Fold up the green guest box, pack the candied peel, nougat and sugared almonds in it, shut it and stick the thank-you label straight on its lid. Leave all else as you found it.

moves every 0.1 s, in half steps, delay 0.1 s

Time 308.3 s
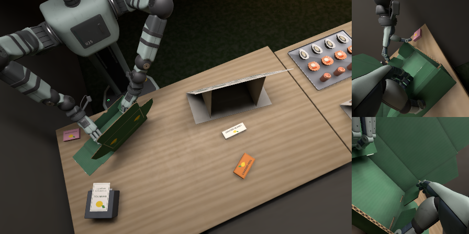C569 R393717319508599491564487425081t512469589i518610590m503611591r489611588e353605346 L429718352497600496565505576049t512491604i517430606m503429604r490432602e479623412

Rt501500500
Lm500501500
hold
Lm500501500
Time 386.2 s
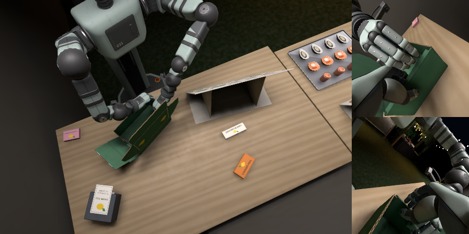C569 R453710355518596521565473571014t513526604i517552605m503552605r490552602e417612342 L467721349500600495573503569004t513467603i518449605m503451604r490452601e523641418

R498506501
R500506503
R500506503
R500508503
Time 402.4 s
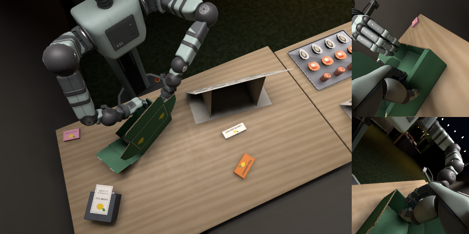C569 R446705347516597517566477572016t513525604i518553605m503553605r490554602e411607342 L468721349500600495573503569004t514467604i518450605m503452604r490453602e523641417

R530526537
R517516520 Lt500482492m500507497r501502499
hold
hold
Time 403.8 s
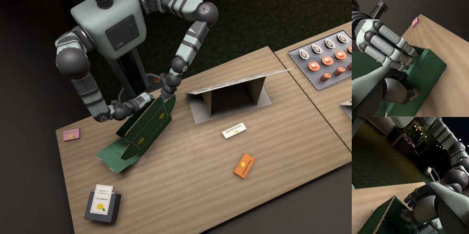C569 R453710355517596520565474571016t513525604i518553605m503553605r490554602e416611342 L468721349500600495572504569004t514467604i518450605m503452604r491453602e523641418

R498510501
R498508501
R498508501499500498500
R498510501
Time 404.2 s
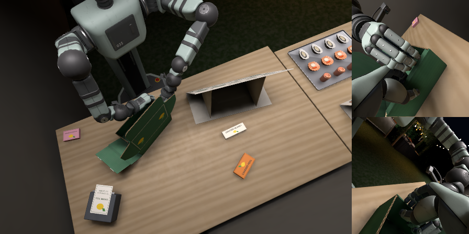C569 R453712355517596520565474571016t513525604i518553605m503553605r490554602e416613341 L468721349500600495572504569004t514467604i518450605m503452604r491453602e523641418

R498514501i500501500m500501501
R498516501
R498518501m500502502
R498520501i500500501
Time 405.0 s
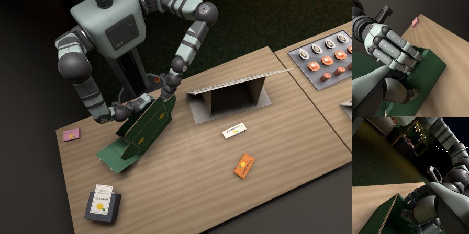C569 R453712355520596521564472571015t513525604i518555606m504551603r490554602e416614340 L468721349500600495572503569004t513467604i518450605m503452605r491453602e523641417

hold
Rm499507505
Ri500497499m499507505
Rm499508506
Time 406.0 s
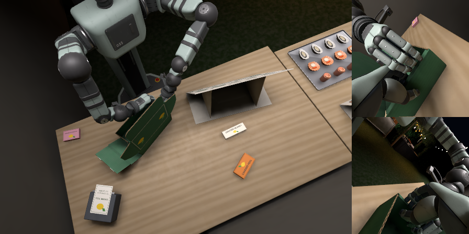C569 R453712355520596521564471571015t513525604i518555606m503551604r489554602e416614340 L468721349500600495572503569005t513468604i518449606m503451605r491452602e523641417

Rm499513506 Li500499500m500499500r500498500
Ri500494498m499514506 Lt500500499i500499500m500499500
Lt500502500i500497500m500497500r500496500
Ri500493498m499514506 Lt501503500i500496500m500496500r500496500
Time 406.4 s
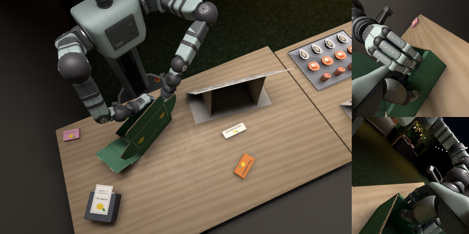C569 R453713355520596521564471571016t513525604i517556605m503551604r489554602e416614340 L467721349500600495573504569009t513470604i518448606m503450605r490451602e523641417

Ri500492498m499515506 Lt501503500i500498500m500497500
Ri500491498 Lt501501500
Ri500490498m499515506 Lt500502500r500498500
hold
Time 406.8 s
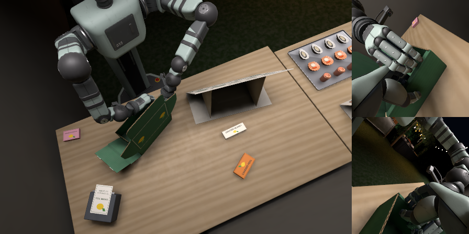C569 R453713355520596521564471571017t513525604i517557606m503552605r489554602e416614340 L467721349500600495572504569015t513473604i518445606m503446605r490447602e523641417

Ri500488498 Lt499502500i500501500m501500500r499499500
hold
Ri500486496m499514505
hold
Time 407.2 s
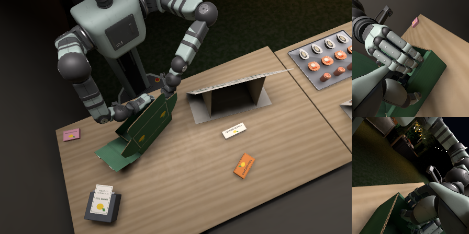C569 R453712355520596521564471571018t513525604i518558607m504554606r489554602e416615340 L467721349500600495572504569016t513475604i518446606m503446605r490446602e523641417

Ri499485495
Ri499484495
hold
Ri499483495 L502500499
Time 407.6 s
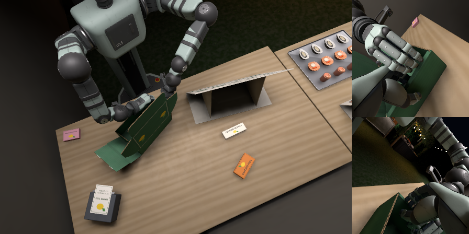C569 R453712355520596521564471571018t513525604i518557606m503554606r489554602e416615340 L467721349500600495572504569016t513475604i518446606m504446605r489446602e523641417

Ri499483494m499513504
Ri500482494
hold
Ri500482494
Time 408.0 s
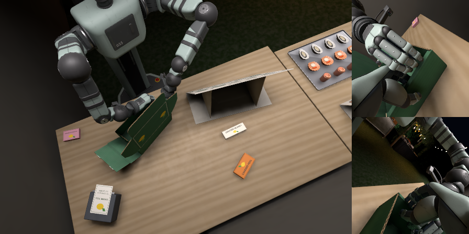C569 R453712355520596521564471571017t513525604i518556606m504553606r489554602e416615340 L468721349500600495572504569016t513475604i518446606m504446605r489446602e523641417

Ri499482493
R497520500i499481493m498514503 L500500500
R497516500
R497510500
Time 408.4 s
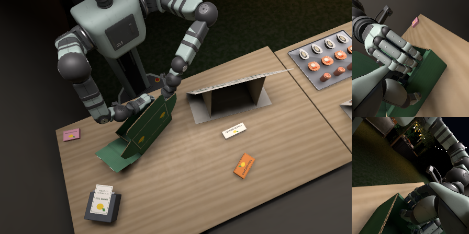C569 R453712355520596521564471571016t513525604i518555605m504552606r489554602e416614340 L468721349500600495572504569016t513475604i518446606m504446605r489446602e523641417

R497502502i498483494
R496494501i498487495m499516504
R498482501i500509504m500506501
R496480501i500515506m501493498
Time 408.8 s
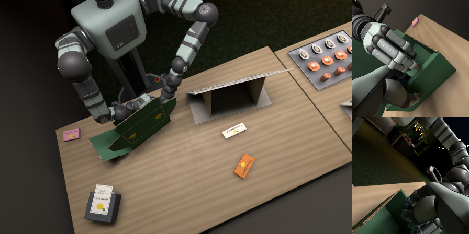C569 R453711354518596520565473571014t513525604i517537599m502566609r489554602e416613341 L468721349500600495572504569017t512476604i518446606m504446605r489446602e523641417

R494484499i500514505m501488497
R496490498m501488497
hold
Ri500501500
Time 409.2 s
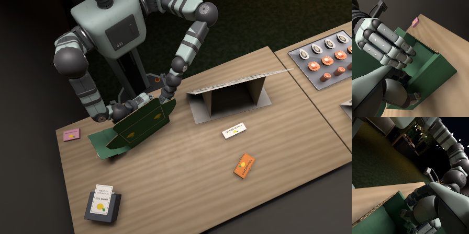C569 R452709354518596520565473571016t513525604i517552605m503555606r489554602e415610342 L468721349500600495572504569017t513475604i518446606m504446605r489446602e523641418

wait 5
R500500503
hold
hold
R489484496t500496500i500504500m500503499r501504500 L500492503t500503500i500496500m500496500r500496500
R477470490500502500500t500493500i500508500m500507499r501507500e485482504 L500484503t500505500i500495500m500495500r500495500
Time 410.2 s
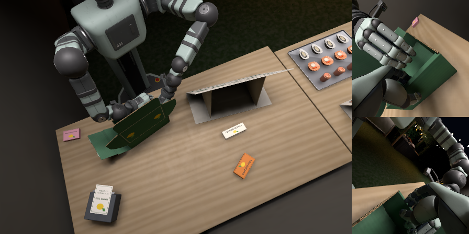C569 R452709354518596520565473571016t513525604i517553605m503554606r489554602e415610342 L468721349500600495572504569017t513475604i518446606m504446605r489446602e523641417

R464468479500512500500t500490500i500511500m500510500r500510500 L498472501
R457474472501520502500t500489500i500511500m500511500r500511500 L498466501
R452480469500526503500t500488500i500511500m500512500r500512500 L497464500
R453486470501530504500t500488500i500511500m500512500r500512500 L494468499
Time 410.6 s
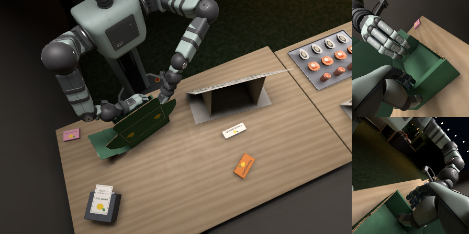C569 R445702348519596518572474564038t513515604i517565605m503565605r489565603e409605342 L468715349500600495572504569026t512480604i518441606m504442605r489441602e523637418

R454490472501530504500t500488500i500512500m500512500r500512500 L493472500
R456492471500530503500t500488500i500512500m500511500r500511500 L490476500
R456490471500530503500t500488500i500511500m500511500r500511499 L486480498502498499500
R454490472501530502500t500492500 L480482497503496500500
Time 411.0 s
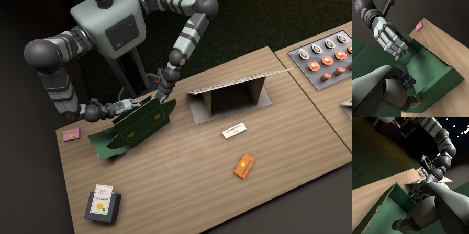C569 R435700342520597514585475546067t512500605i517579605m503579605r489580603e400602342 L466709348500600495572503569026t512480604i518441606m504441605r489441602e522633419

R454490469501530502500 L474488495504496499500
R455490466500530503500r500501500 L471492494504496499500
R454492465502530503500 L470496493503494500500
R452492466502530503500 L471498494503494500500
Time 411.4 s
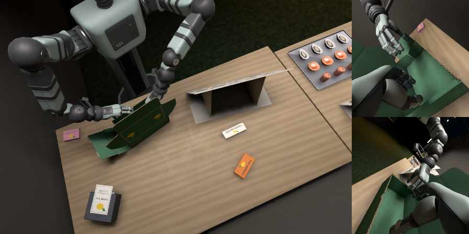C569 R425698334521597510594477526078t512494605i517585605m503585605r489585602e391599342 L460707347500600498570501571026t512480604i518441606m504441605r489441602e518631415

R454494465502530503500 L470504493503496500500e483510478
R454496462501530502500 L470506493
R454496462503530500500 L470510493500498500500
R454492462504530502500 L470510490500498500500
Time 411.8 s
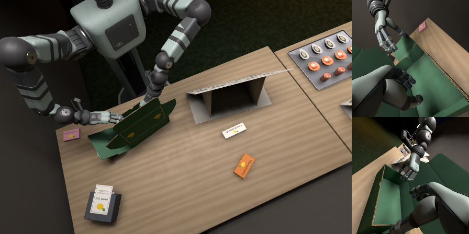C569 R415698326522597507597477504078t512494605i517585605m503585605r489585602e382598341 L454708345500600500568500573026t512480604i518441606m504441605r489441602e515632411

R454492465502530503500e477500502 L470512490500498500500
R452492466501530502500 L473514490500496500500
R453492468501530502500 L477518492
R454494465504530502500 L480520493
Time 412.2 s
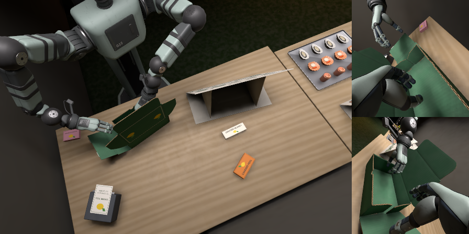C569 R405696317523597505596479482078t512494605i517585605m503585605r489585602e376598342 L448711342500600500566500575026t512480604i518441606m504441605r489441602e510634406

R451502464504530502500 L482522493498498501500
R447510462503530500500 L486524495
R446520461502530499500 L490528497
R443528460503528498500 L493530498
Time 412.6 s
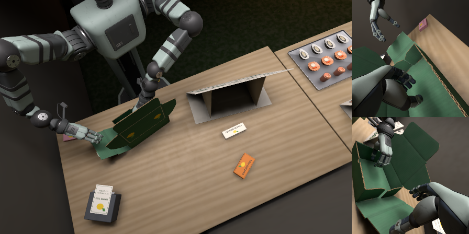C569 R394697309523597502590480460078t512494605i517585605m503585605r489585602e369599342 L444716340500600500566500575026t512480604i518441606m504441605r489441602e507637403

R443532460503530498500 L496532501
R444534462503530498500 L498534501
R457542472502524499500 L498534501
R474552485500516500500 L497532502e495530494
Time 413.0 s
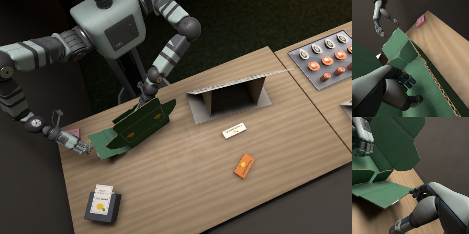C569 R382705300525597500579480442078t512494605i517585605m503585605r489585602e360606339 L443724340500600500566500575026t512480604i518441606m504441605r489441602e506642401

R492554496500510500500 L498526501
R505548504 L500520503
R508528507
R502508506 L501502504
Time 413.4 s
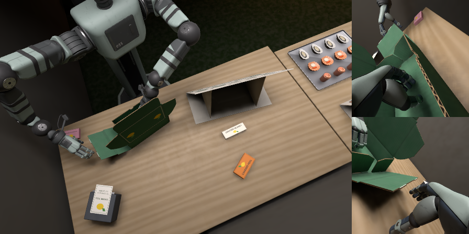C569 R381716299525597499575480437078t512494605i517585605m503585605r489585602e355615335 L443729340500600500566500575026t512480604i518441606m504441605r489441602e505646400

hold
hold
hold
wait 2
R502496503
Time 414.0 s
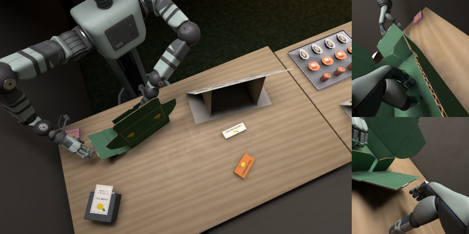C569 R381716299525597499575480437078t512494605i517585605m503585605r489585602e355616335 L443729340500600500566500575026t512480604i518441606m504441605r489441602e505647400

hold
hold
hold
Rt500496499i500504499m500504500r500504500 L500502503
Rt500495499i500505499m500505500r500505500 L500506503
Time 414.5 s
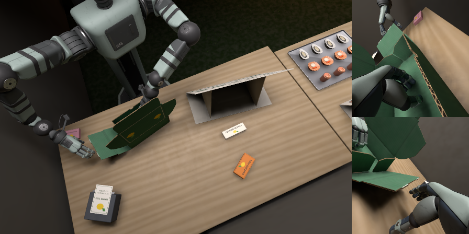C569 R381716299525597499575480437078t512494605i517585605m503585605r489585602e355615335 L443729340500600500566500575026t512480604i518441606m504441605r489441602e505647400

R504492505 L501508504
R509484508r500502500 L502506503
R514476512500496500500 L501504502
R515474514500494500500
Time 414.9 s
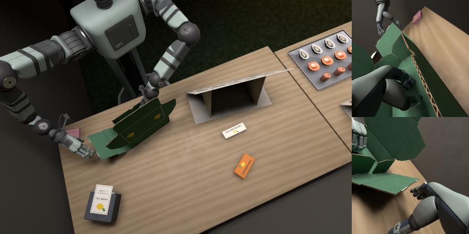C569 R382714300525597499575480437081t512489603i518589604m503589605r489590602e356614335 L443731340500600500566500575026t512480604i518441606m504441605r489441602e505648400

R514474512500486500500 Li499500500
R514476509500478500500
R513474508500474500500
R513474508500474500500
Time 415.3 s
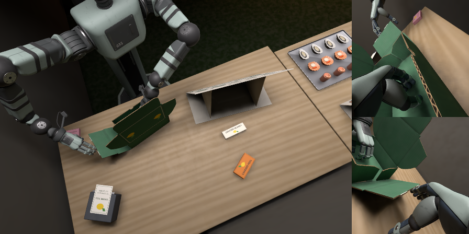C569 R385709302525597502582480447081t512489603i517589604m503590605r489590602e359610336 L443731340500600500566500575026t512481604i518442605m504441605r489441602e505648400

R513478508498474501500 L502504503
R514480509497474500500
R513482510497474500500 Li500499500
R513486510497474500500 Lt501499501
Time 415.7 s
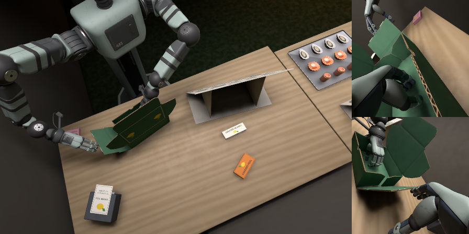C569 R388705303524597505591479464081t512489603i517589604m503590605r489590602e361609337 L443731340500600500566501575026t512481604i517442605m504441605r489441602e505648400

R513488510497474500500
R516488511497474500500 Li500499500
R516490511498474497500
R517492510495474494500
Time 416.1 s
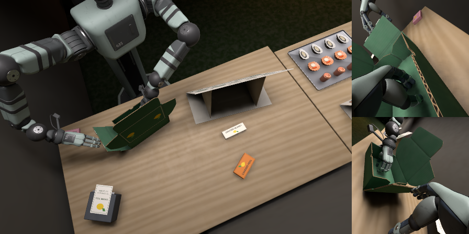C569 R391702305523597508596479483081t512489603i517589604m503590605r489590602e363608336 L443731340500600500566500575026t513480605i518441605m504441605r489441602e505647400

R518494511496476491500
R521494512496476491500 Li500501500
R522496513496476491500i502503499 Lt500500499
R525496514494476489500e490516493
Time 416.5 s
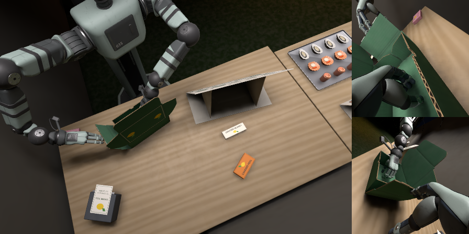C569 R395701307527596509596473501081t512489603i515585605m503589605r489590602e362611335 L443730340500600500566500575029t513483605i518441605m504441605r489441602e505647400

R528496514494476489500i503506498e481516494 Lt501495499
R530496513496474491500i504507498 Lt501493499
R531498514497474490500i504508497m501502499 Li500496501
R532500516499474488500i505509497m502503499 Lt501493499i500495501
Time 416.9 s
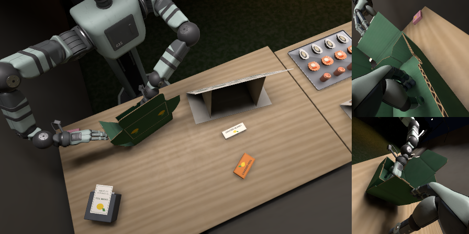C569 R399701308532594511592466518081t512489603i516585606m502587606r489590602e360614333 L443730340500600500566500575027t512484605i517445605m504442605r489441602e505647400

R535502516499474488500i505510496m502505499 Lt501492499i500494501m500498501
R535500516497476490500i505511496 Li501493501
R531498514497480490500m501506499e497522490 Li501492501
R524496512498484491500i503511495 Lt500494499m500497501
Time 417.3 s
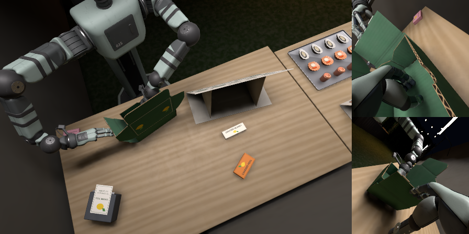C569 R405702310537591516585459533081t512489603i518586605m504587605r489590602e360619330 L443730340500600500566500575024t513481604i518444604m504443605r489441602e505647400

R514496509499490496500m501506499 Li500492502
R509496508i502512495m501507499 Li500492502m499496502
hold
Ri501512495 Lt500502501i500491502m499496502
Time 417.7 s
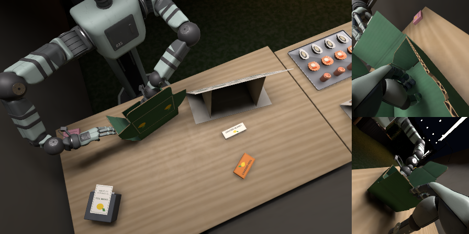C569 R407702311539591518582457538081t512489603i519587605m504589605r489590602e360621330 L443730340500600499566501575020t513476604i518444605m504442605r489441602e505647400

Rm500501499 Lt500504501
R500500503i499501499m499497500 Lt500504501i500496501
R494508502502504499500i498493503m499496500 Lt500503500i500497500m500498500
R487516502500508497500i497492504m499497501 Li500498500
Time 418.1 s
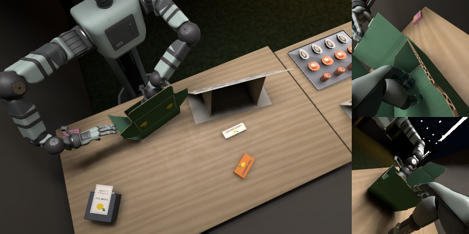C569 R408702312539590518582457538081t512489603i520597601m504592604r489590602e360621330 L443731340499600499566501575027t513479604i518439606m503440606r489441602e505647400

R478524504502514496500i498493503 Lt500501500m501498500
R476532505502518496500i499493503 L500502503i500498500m501499500
R475534504502520496500i500492503 L503492508i500498500
R474532502500518497500i501492503 L510482513502502499500i500499500
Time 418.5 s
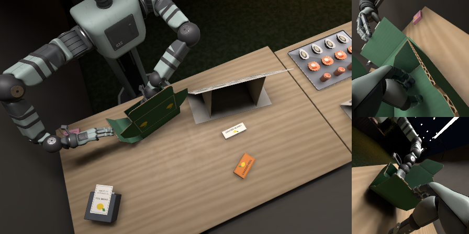C569 R404705311544588515583453530081t512489603i516594602m503588605r489590602e356624330 L443731340500600500566501575028t513480604i517439606m503439606r489441602e505647400

R480522500500516497500i501493503 L523478520500500500500i500502500m500501500
R486512501499512498500i501497501 L534480529500498500500i500503500m500502500
R494504502500506500500i501499500 L542490536500494500500e538494531
R498500501i500503499 L543498538500494500500
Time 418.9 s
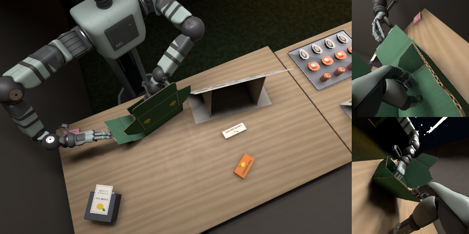C569 R400711311548587510585451519081t512489603i517585606m503589605r489590602e351628330 L449727344500600500565500576027t513480604i518440606m504440606r489441602e509644403

Ri500506498 L542504539500494500500i500501500
Ri500507498 L538504534500494500500
Ri500504499 L528512527500496500500
L518516517
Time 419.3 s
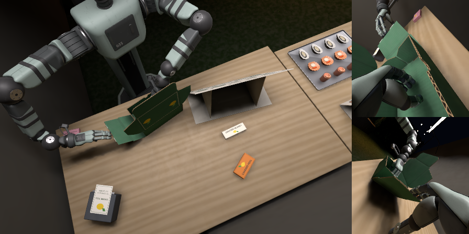C569 R400711310548587511585451519081t512489603i518588605m503589605r489590602e351629330 L456728351500600500562500578027t513480604i517441606m504441605r489441602e517643410

L508512511
hold
Ri500501500
hold
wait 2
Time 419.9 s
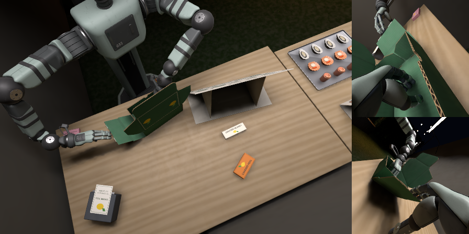C569 R400711310548587511585451519081t512489603i518589604m503589605r489590602e351629330 L459730353500600500561500579026t513480604i517441606m504441605r489441602e519645412

L501504502
L501510502
L500514503
L500516503
Li500499500
